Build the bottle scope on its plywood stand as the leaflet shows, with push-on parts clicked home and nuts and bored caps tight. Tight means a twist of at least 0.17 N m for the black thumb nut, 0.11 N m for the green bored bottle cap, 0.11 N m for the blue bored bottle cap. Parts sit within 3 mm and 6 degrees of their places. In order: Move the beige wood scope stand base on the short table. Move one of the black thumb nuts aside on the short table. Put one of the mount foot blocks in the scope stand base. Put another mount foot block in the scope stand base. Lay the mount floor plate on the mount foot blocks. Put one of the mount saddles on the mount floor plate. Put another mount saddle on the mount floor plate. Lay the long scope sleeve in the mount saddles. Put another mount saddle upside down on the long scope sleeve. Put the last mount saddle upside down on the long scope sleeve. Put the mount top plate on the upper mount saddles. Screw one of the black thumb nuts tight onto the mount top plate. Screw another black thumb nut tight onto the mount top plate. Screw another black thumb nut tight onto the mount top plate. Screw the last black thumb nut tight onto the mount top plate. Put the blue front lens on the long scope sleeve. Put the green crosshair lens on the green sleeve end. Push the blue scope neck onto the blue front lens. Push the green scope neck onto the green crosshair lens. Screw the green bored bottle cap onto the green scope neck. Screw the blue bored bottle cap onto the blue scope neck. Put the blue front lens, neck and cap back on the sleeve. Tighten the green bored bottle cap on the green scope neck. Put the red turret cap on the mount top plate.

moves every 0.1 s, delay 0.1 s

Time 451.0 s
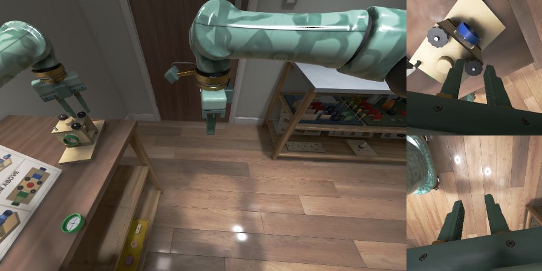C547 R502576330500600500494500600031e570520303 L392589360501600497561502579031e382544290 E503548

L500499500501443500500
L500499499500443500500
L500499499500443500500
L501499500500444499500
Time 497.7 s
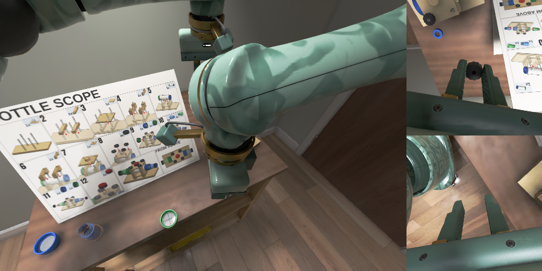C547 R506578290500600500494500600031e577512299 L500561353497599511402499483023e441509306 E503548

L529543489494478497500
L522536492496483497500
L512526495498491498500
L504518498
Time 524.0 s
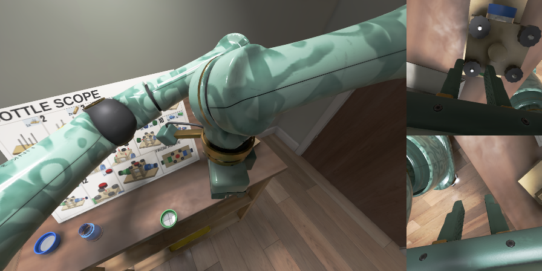C547 R506579290500600500494500600031e577512299 L515590344499600500565501424031e453552310 E503548

L500499499500443500500
L500499499500443499500
L500499499500443499500
L499499500500442500500
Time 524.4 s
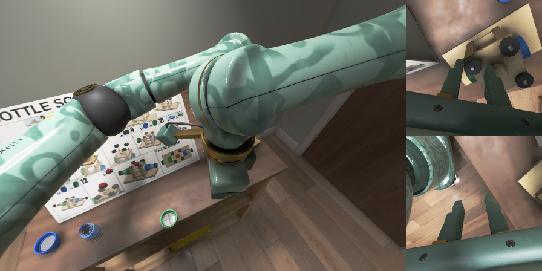C547 R506579290500600500494500600031e577512299 L515590344500600500600500501031e452546311 E503548

L500499499500443500500
L500499499500443500500
L500499499499443500500
L500499500500443500500
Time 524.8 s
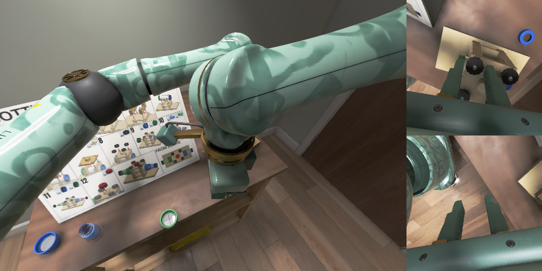C547 R506579290500600500494500600031e577512299 L515590344499600500563501578031e451540312 E503548

L500499499500443500500
L500499499500443500500
L500499500500443500500
L500499499500443500500
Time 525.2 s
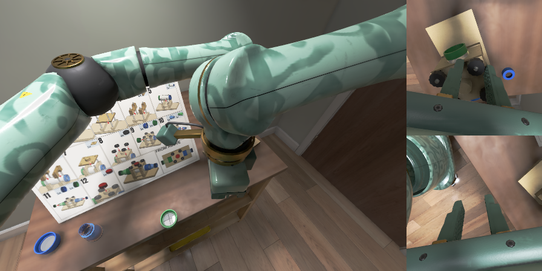C547 R506579290500600500494500600031e577512299 L515590344499600499471501596031e451532311 E503548

L500499499500443500500
L500500499500443500500
L500501499500442500500e503484497
L500502499500443499500
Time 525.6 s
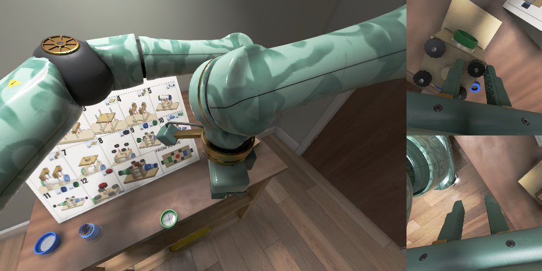C547 R506578290500600500494500600031e577512299 L515591344499600499408500539031e452526310 E503548

L500504500500443499500
L500504500500447500469
L500503499500467500500
hold
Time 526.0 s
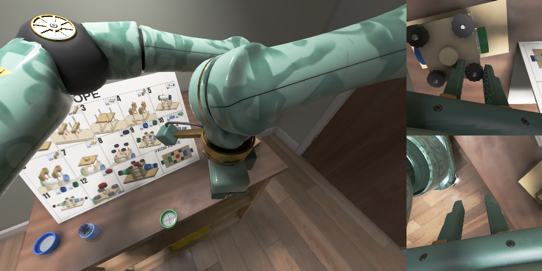C547 R506578290500600500494500600031e577511299 L515592344500600499404500471022e453522309 E503548

hold
L501500499500504500500
L501500499500523500500e499504501
L501501499500543500500
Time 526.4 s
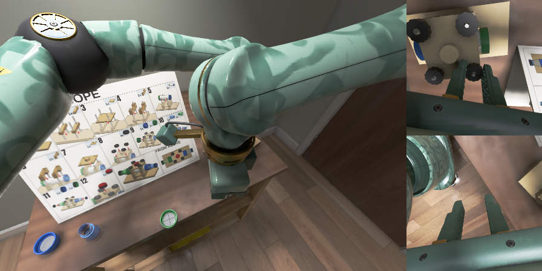C547 R506578290500600500494500600031e577512299 L515592344500600499404500473022e454522309 E503548

L501501499500552500500
L501501499500554500500
L501501499499555500500
L501501499499555500500e499514502
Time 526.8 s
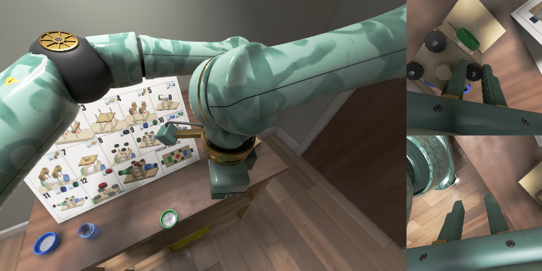C547 R506578290500600500494500600031e577511299 L515592344499600499411500547022e452527310 E503548

L501501499499554499500
L502501499500554499500
L502501498500555500500
L501502498499554500500
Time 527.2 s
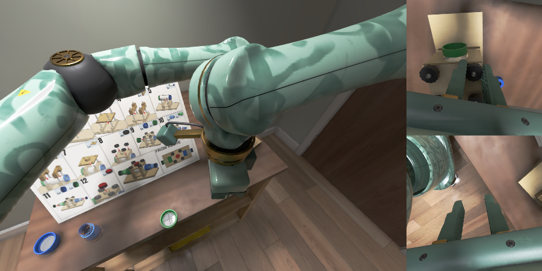C547 R506578290500600500494500600031e577512299 L515592344499600499473501596022e451533311 E503548

L501502498499554500500
L501502498500555500500
L501502498500555500500
L501502498499555500500
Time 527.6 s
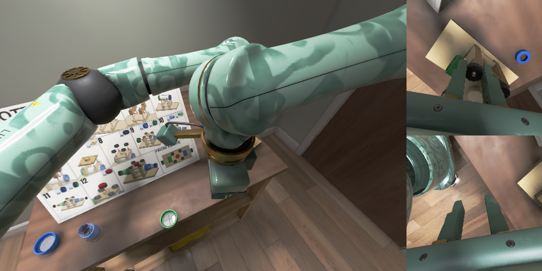C547 R506578290500600500494500600031e577512299 L515592344499600500550501586022e451539312 E503548

L500502498499554500500
L500502498499554500500e501511499
L500502498499555500500
L499503498500554500500
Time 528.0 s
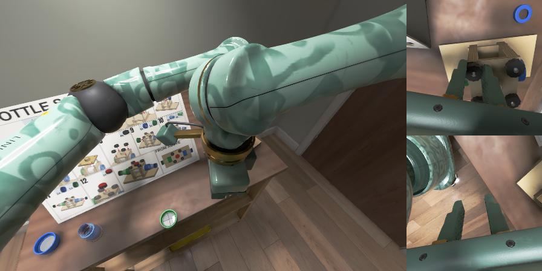C547 R506579290500600500494500600031e577512299 L515592344499600500599501513022e451545311 E503548

L499503498500554500500
L499503499500554500500
L498503499500554500500
L498503499500551501500
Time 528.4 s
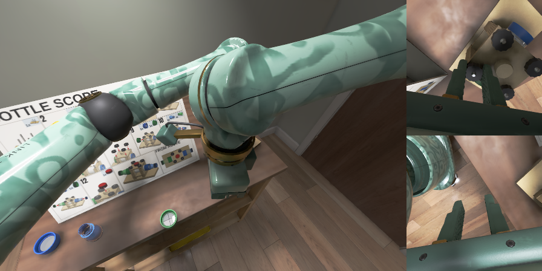C547 R506579290500600500494500600031e577512299 L515592344500600500579500438022e452551311 E503548

L498503500500533501500
hold
L497503500
hold
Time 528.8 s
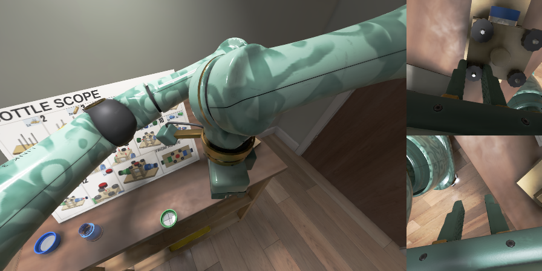C547 R506579290500600500494500600031e577512299 L516592344500600500558500419022e453552310 E503548

L497503500500505500500
L497503500500522500500
L497503500500538501500
L497503500500529501500
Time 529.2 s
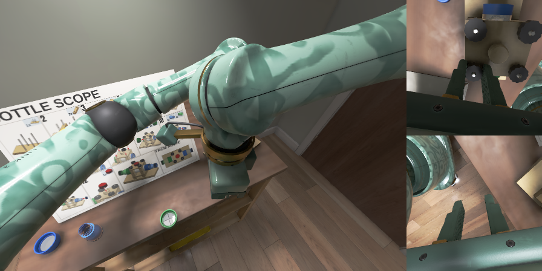C547 R506579290500600500494500600031e577512299 L515592344500600500533499406022e454554310 E503548

hold
hold
hold
L497503501500523500500
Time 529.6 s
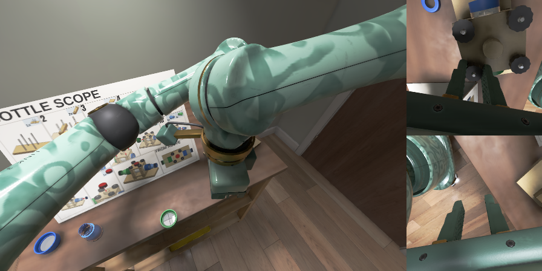C547 R506579290500600500494500600031e577512299 L516592344500600500524499403022e454555310 E503548

L497503501500540500500
L498503501501530501500
L498503501
L498503501500503500500
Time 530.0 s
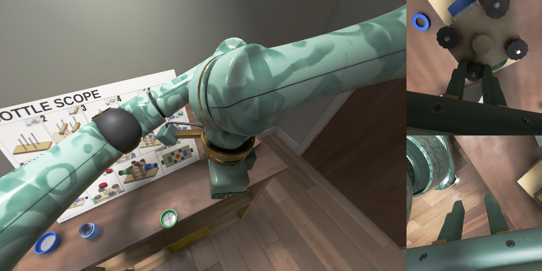C547 R506579290500600500494500600031e577512299 L515592344500600499486500401022e455557309 E503548

hold
hold
L499503501500501500514
L499503501500501500509
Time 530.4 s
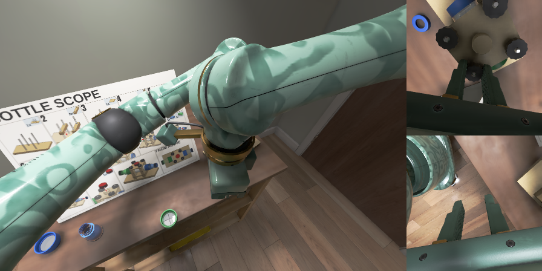C547 R506578290500600500494500600031e577512299 L515592344500600499485500401023e455557309 E503548

hold
hold
L499502500500497501500
L498499500500478501500
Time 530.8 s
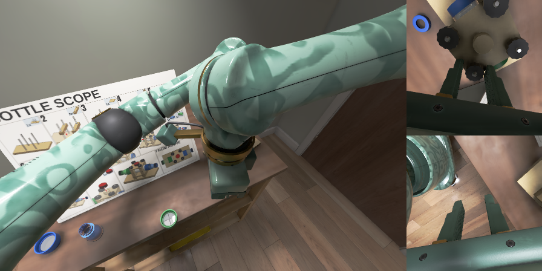C547 R506579290500600500494500600031e577512299 L515592344500600499487499401032e455557309 E503548

L497495500500459500500
L497493500501451500500
L499494500500449500500
L500498500500448500500
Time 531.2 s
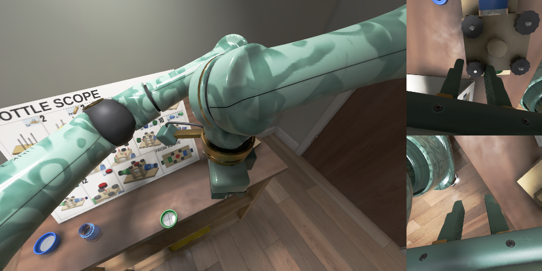C547 R506578290500600500494500600031e577512299 L515591344500600500553500415031e453551311 E503548

L500502500500448500500
L500504499500448500500
L500505499500452500469
L500503499500471500500
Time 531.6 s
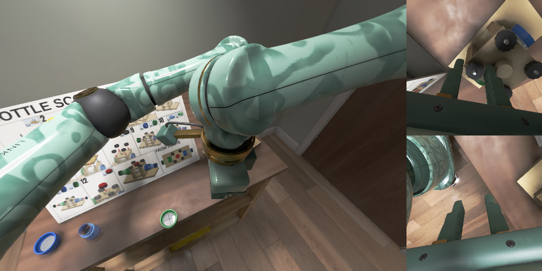C547 R506578290500600500494500600031e577512299 L515592344499600499595500468031e451547311 E503548

L500500500500490500500
L499500500
L499501500
L499502500
L499503500500504500500
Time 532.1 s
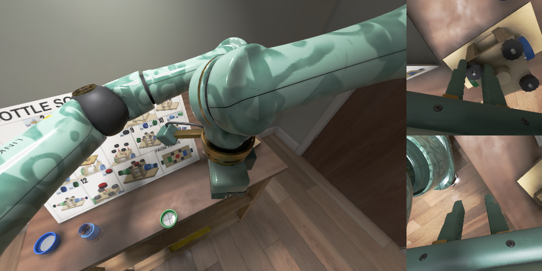C547 R506578290500600500494500600031e577512299 L515592344499600499599501485022e451546311 E503548

L500503500500522500500
L499503500500538500500
L499503500500529500500
L499503500500513501500
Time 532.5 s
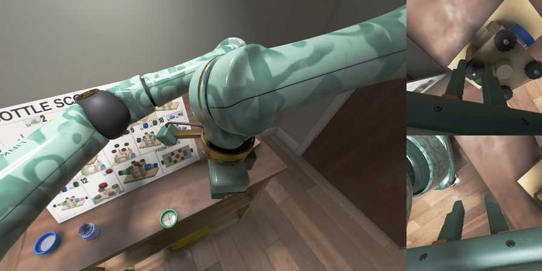C547 R506579290500600500494500600031e577512299 L515592344500600499589500454023e451548311 E503548

hold
hold
L499503500501519500500
L499503500501534500500
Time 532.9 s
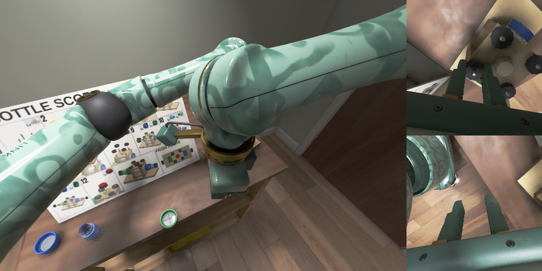C547 R506579290500600500494500600031e577512299 L515593344500600499585500447023e452549311 E503548

L499503500500526501500
hold
hold
hold
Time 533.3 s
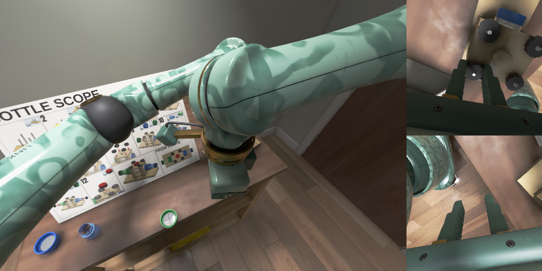C547 R506578290500600500494500600031e577512299 L515593344500600499566500425023e452551311 E503548

L499503500500512500500
L499503500500520500500
L499503500500514500500
hold
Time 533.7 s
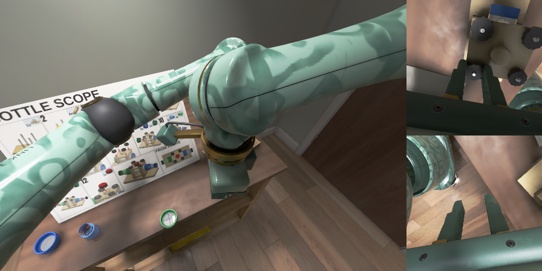C547 R506579290500600500494500600031e577512299 L515593344500600499552499415023e452552311 E503548

L499503500500502500500
hold
L499503500501501500514
L499503500500501500508
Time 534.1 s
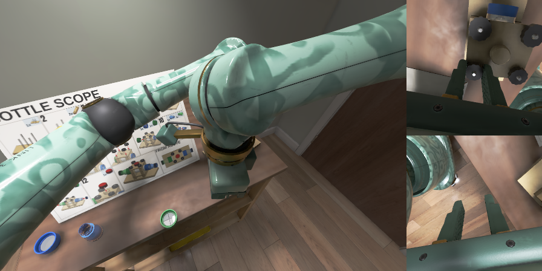C547 R506579290500600500494500600031e577512299 L515592345500600500551500414030e452552311 E503548

hold
hold
hold
hold
L499500499501500501500
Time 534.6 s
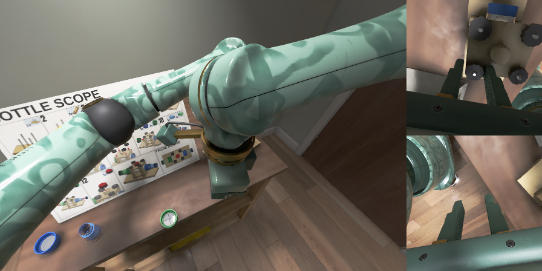C547 R506579290500600500494500600031e577512299 L515593344501600499551499414031e452552311 E503548

L499497499
L500496500
L500497500500498500500
L501496499500481500500
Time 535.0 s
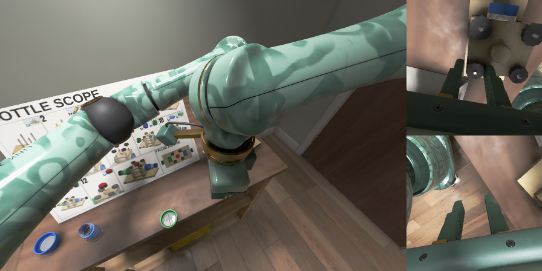C547 R506578290500600500494500600031e577512299 L514592344500600500552500415031e452551311 E503548

L501494498500464500500
L501494499500456500500
L500496499500454500500
L500499499500454500500
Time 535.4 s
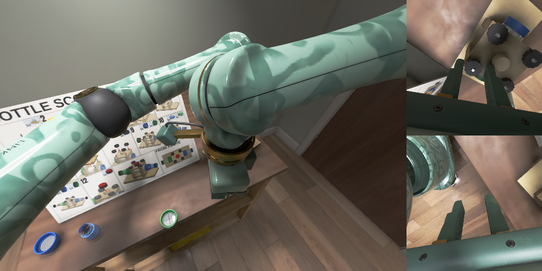C547 R506578290500600500494500600031e577512299 L515590344499600500592500461031e451546311 E503548

L500502499500455500500
L500504500500454500500
L500505500500457500469
L500503499500474500500
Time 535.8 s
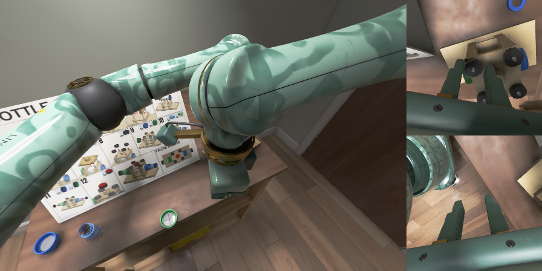C547 R506578290500600500494500600031e577512299 L515591344499600499598501520030e451543312 E503548

L500501499500491500500
L500501499
hold
hold
L500502499499525500500
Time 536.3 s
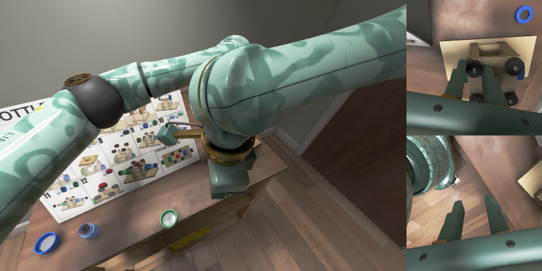C547 R506579290500600500494500600031e577512299 L515591344499600500594501535024e451542312 E503548

L500502499500545500500
L500502499500534500500
hold
L500502499500503500500
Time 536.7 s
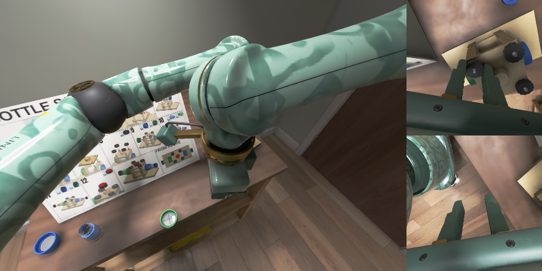C547 R506579290500600500494500600031e577512299 L515592344499600499600501494023e451545312 E503548

hold
hold
L500502499500514500500
L500502499500528500500
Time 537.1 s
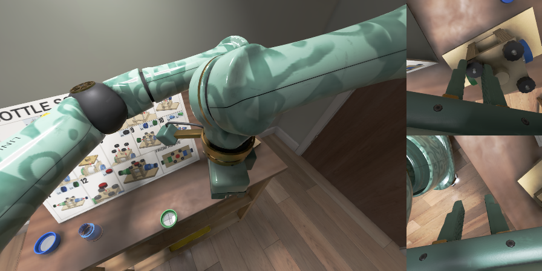C547 R506579290500600500494500600031e577512299 L515592344500600500599500486023e451545312 E503548

L500502500500534500500
L500502500500532500500
L500501499500521500500
hold
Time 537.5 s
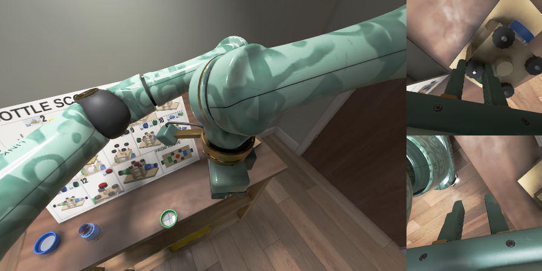C547 R506579290500600500494500600031e577512299 L515592344500600500586500448024e451548311 E503548

hold
L500501499500514500500
L500501499500526500500
L501501499500531500500
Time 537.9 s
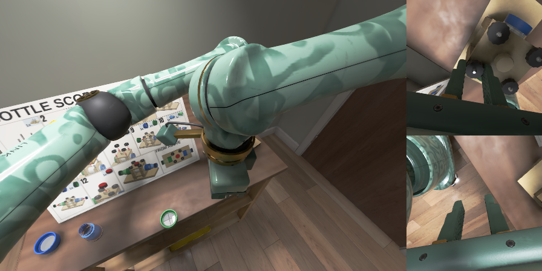C547 R506578290500600500494500600031e577512299 L515592344500600500577500437024e452549311 E503548

L501501500500529500500
L501501499500518500500
L500501499500508500500
hold
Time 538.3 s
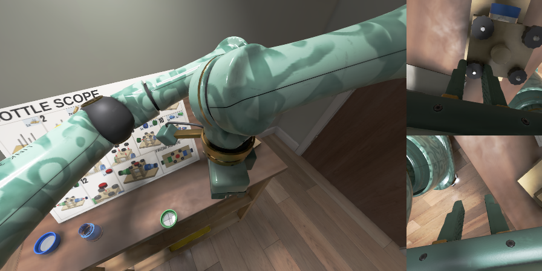C547 R506578290500600500494500600031e577512299 L515592344500600500554500416023e452551311 E503548

hold
L500501499500502500514
L500501499500502500508
L500500499
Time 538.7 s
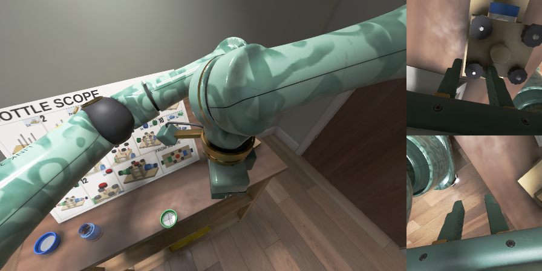C547 R506579290500600500494500600031e577512299 L515592344500600500553500415037e452552310 E503548

hold
hold
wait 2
L500490499
L501478499501500499500
